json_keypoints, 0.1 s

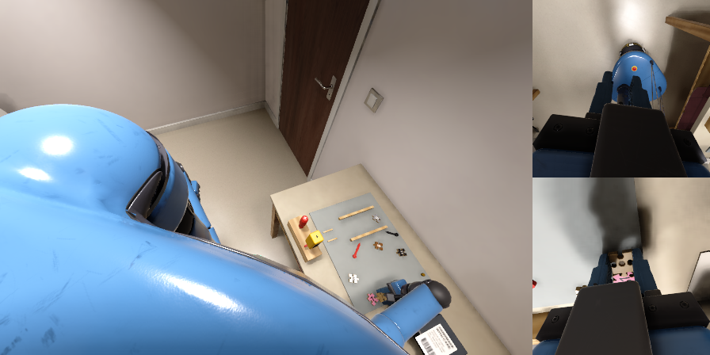R 330 -380 26, -15 17 -98, -68 -73 -2, 32. L 219 471 205, 0 0 -100, 64 -77 0, 26. Base. Camera 89 35 948, 45 27 -85, 52 -86 0
{"right": {"points": [347.6, -400.1, 142.8, 347.9, -361.1, 26.4, 312.4, -398.9, 25.2]}, "left": {"points": [219.2, 471.0, 324.7, 233.9, 453.3, 204.7, 204.5, 488.5, 204.6]}, "base": [0.0, 0.0, 0.000]}

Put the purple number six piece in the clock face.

{"right": {"points": [348.4, -399.7, 152.6, 348.1, -361.7, 36.1, 314.1, -397.4, 35.0]}, "base": [-0.1, 0.1, 0.000]}
